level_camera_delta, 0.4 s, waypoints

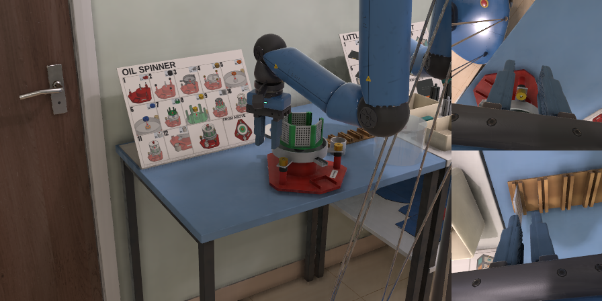R 477 653 1760, -8 99 11, -84 -1 -54, 15. L 98 566 1290, 0 100 0, -86 0 51, 32. Base. Camera 749, 0 42 91, 100 1 0

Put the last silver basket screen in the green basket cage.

R507503509501507500500 L500500499 B500500500
